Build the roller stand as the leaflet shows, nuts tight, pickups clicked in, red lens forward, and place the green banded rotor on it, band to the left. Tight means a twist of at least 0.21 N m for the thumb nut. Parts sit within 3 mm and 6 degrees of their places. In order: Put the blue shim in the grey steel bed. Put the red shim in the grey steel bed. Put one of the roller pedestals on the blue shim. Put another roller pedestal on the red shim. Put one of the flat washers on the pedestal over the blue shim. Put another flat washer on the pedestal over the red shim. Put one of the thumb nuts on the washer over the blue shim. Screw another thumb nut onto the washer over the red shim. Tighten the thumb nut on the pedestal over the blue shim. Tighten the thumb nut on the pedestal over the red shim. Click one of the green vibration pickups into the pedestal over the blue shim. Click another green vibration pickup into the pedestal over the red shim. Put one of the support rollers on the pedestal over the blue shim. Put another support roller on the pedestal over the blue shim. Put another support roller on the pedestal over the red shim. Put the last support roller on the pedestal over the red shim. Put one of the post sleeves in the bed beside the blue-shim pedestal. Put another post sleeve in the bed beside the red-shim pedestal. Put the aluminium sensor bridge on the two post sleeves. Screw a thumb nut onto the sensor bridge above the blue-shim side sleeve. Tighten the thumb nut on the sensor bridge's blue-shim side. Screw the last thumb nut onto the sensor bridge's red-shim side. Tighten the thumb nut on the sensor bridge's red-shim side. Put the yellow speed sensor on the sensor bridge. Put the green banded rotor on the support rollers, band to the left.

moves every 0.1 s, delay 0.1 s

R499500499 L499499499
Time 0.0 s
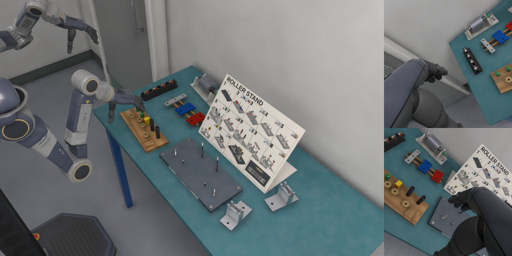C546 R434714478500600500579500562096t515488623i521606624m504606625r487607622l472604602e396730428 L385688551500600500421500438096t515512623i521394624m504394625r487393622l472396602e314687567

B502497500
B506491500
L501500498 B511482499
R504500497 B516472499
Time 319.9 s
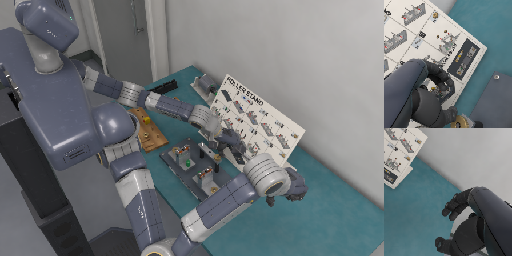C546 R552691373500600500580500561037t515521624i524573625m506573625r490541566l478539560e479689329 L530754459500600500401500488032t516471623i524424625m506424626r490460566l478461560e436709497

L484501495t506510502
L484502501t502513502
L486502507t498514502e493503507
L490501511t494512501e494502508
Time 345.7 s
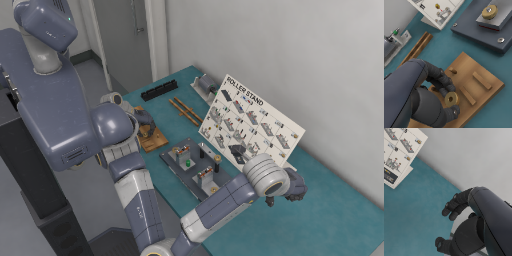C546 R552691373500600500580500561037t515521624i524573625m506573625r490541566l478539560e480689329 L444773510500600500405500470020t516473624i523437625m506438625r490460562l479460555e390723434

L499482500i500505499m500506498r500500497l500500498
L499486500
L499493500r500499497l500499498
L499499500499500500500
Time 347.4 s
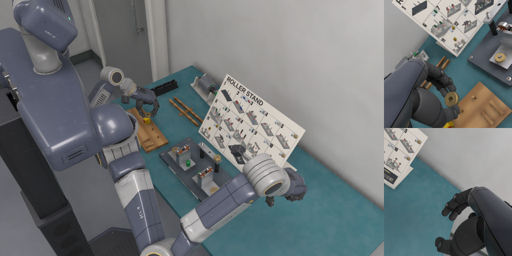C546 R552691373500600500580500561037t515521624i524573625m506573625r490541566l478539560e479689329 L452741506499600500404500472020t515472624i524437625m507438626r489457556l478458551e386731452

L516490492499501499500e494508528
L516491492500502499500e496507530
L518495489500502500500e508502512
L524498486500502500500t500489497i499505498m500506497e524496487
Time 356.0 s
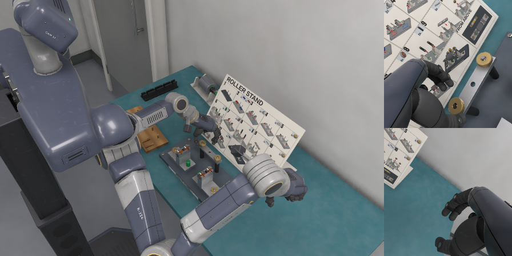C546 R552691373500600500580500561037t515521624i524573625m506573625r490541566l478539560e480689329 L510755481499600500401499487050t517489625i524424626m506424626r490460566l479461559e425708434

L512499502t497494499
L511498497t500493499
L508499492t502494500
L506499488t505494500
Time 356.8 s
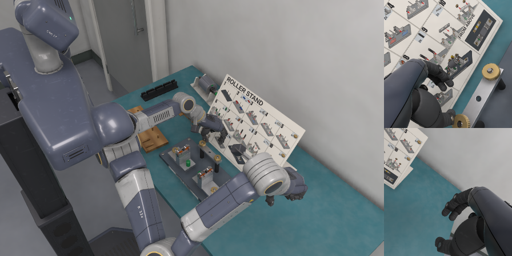C546 R552691373500600500580500561037t515521624i524573625m506573625r490541566l478539560e479689329 L517754478500600500401500488033t510473622i524424626m506424626r490460566l479461559e426706433

L484502495t509512502
L484501503t504513502
L487500508t500510501
L491501510t497507501
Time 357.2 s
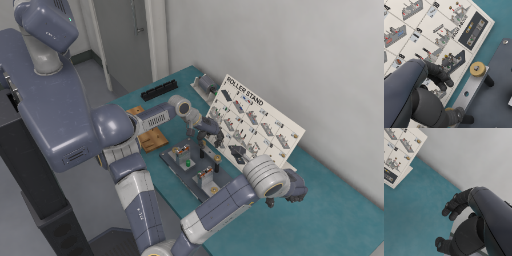C546 R552691372500600500580500561037t515521624i524573625m506573625r490541566l478539560e479689329 L511755477500600500401500487044t522483625i524424626m506424626r490460566l479461559e423708431

L495500507t495504500
Lt495500500
Lt495496500
Lt496495500
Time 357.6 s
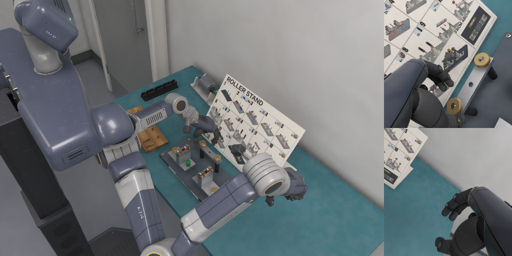C546 R552691373500600500580500561037t515521624i524573625m506573625r490541566l478539560e479689329 L510755479500600500401500487049t518488625i524424626m506424626r490460566l479461559e423708432

L499499501t496494499
L500500506t497494499
L503500511t497494499
L507500511t498493499
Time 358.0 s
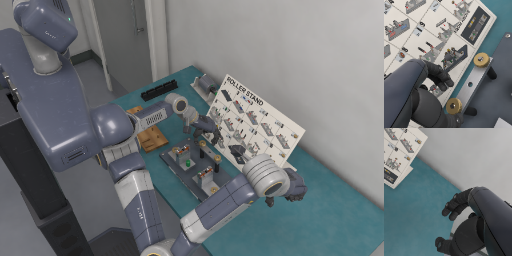C546 R552691373500600500580500561037t515521624i524573625m506573625r490541566l478539560e479689329 L510755481499600500401499487048t514487625i524424626m506424626r490460566l479461559e424708433

L510499507t499492499
L511499502t500491499
L511498497t502492499
L510498492t504493500
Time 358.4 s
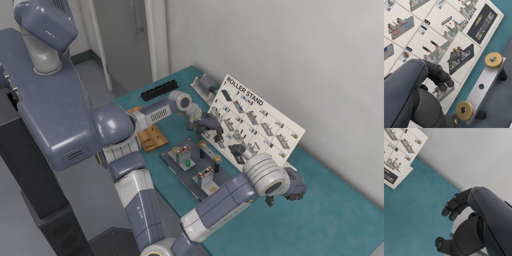C546 R552691373500600500580500561037t515521624i524573625m506573625r490541566l478539560e480689329 L514755483499600500401499487044t510483624i524424626m506424626r490460566l479461559e428706435

L507499488t506494500
L502499485t508497501
L497500484t508501501
L491501487t508506501
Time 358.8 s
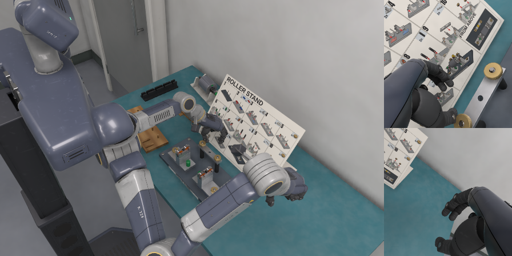C546 R552691373500600500580500561037t515521624i524573625m506573625r490541566l478539560e479689329 L517755479500600500401500487034t512473623i524424626m506424626r490460566l479461559e427705434

L487501491t506509501
L485501497t503511501
L485501503t500512501
L487501508t497511501
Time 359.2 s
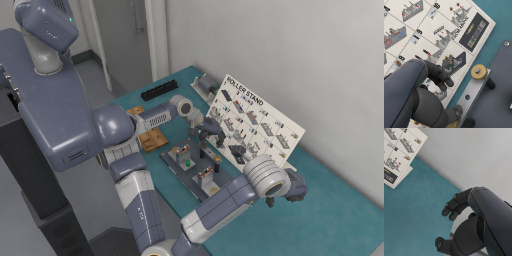C546 R552691372500600500580500561037t515521624i524573625m506573625r490541566l478539560e479689329 L513755476500600500401500487040t521479624i524424626m506424626r490460566l479461559e423707431

L489501510t495508501e496506504
L487501507t493505501
L485500502500498500500t494500500
L488500498500486500500t498495500
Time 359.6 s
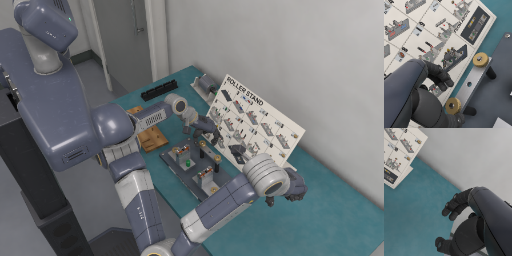C546 R552691373500600500580500561037t515521624i524573625m506573625r490541566l478539560e479689329 L508755479500600500401500487049t516488625i524424626m506424626r490460566l479461559e420710431

L495499498500472500500
L499498499500466500500t500496500
L500499499500466500500e499489488
L499500500500465500500e500497497
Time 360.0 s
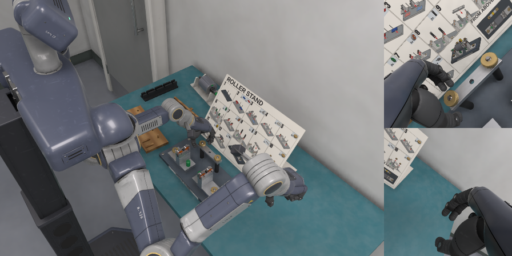C546 R552691372500600500580500561037t515521624i524573625m506573625r490541566l478539560e479689329 L506755478500600499414499449044t515483625i524424626m506424626r490460566l479461559e418704424

L499500501501465500500
L499499500501465500500
L499498500500467500500
L499498500500479500500
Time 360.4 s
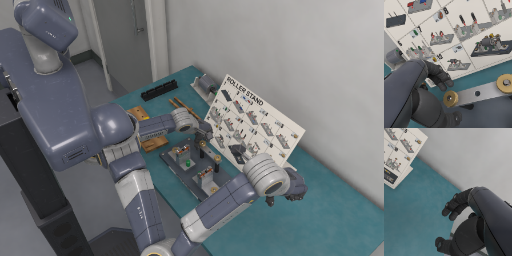C546 R552691373500600500580500561037t515521624i524573625m506573625r490541566l478539560e479689329 L506755478500600500456499410044t515483625i524424626m506424626r490460566l479461559e421701424

hold
hold
L498499501
hold
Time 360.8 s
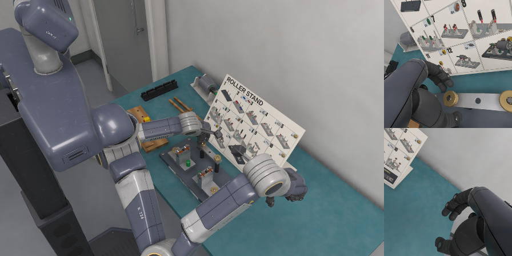C546 R552691373500600500580500561037t515521624i524573625m506573625r490541566l478539560e479689329 L506755478499600500462500408044t515483625i524424626m506424626r490460566l479461559e422701425

hold
L499499500500500499500t500491500i500509500m500509500
Lt500487500i500513500m500513500
Lt500488500i500509500m500512500
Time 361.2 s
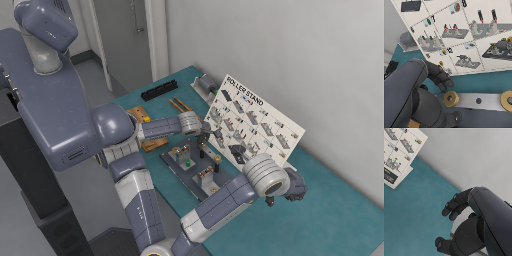C546 R552691373500600500580500561037t515521624i524573625m506573625r490541566l478539560e479689329 L506755478500600500461500408034t515478625i524429626m506429626r490460566l479461559e422701424

Lt501488497i499507498m500506498r500500499l500500499
Lt503474490i498513495m499512494r500500497l500500498
L498499500t505462482i497520493m499518491l501500497
L497499498t505461481i497520492m499519491r500500497
